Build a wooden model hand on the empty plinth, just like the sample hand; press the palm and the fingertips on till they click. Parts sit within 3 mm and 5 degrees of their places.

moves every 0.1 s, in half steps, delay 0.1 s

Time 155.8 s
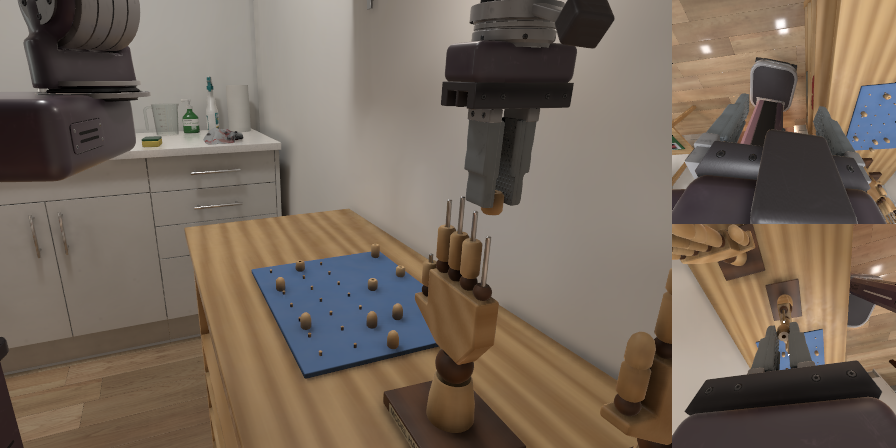C518 R536529349500600500405500468018e482434373 L383534468500600500600500508094e357423432

R496508502
hold
hold
hold
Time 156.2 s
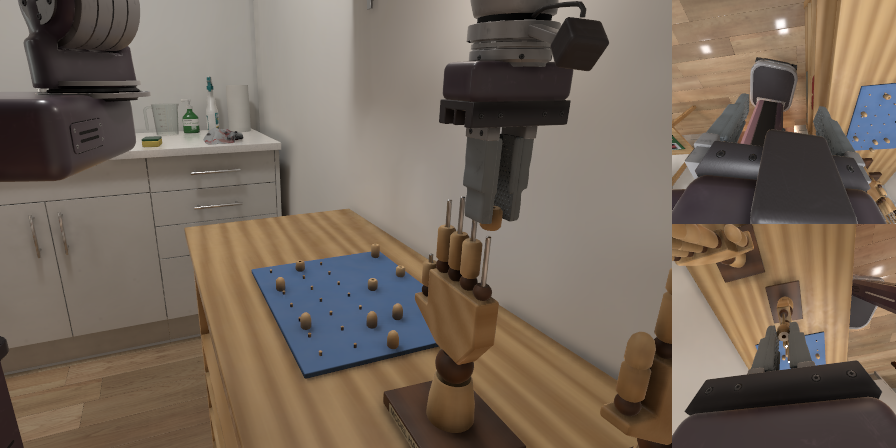C518 R536531349500600500405500468018e483436373 L383534468500600500600500508094e357422432

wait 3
R496500502
hold
R499498502
hold
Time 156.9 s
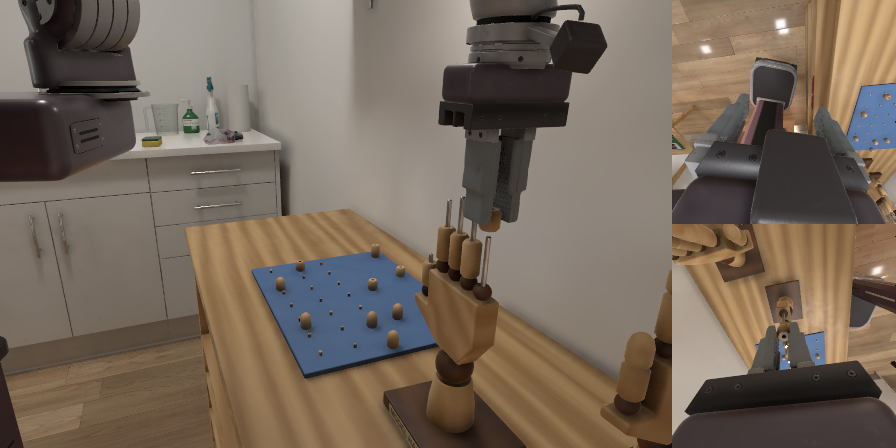C518 R536531349500600500405500468018e483436373 L383534468500600500600500508094e357422432

R497500501
R497504501
R499508502
R499506502
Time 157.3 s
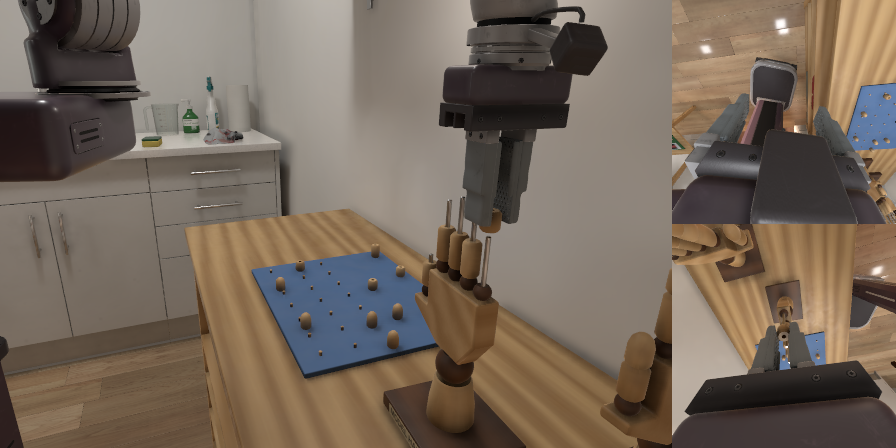C518 R536532349500600500405500468018e483436373 L383534468500600500600500508094e357422432

R497504501
R497502501
R496502502
R499502502
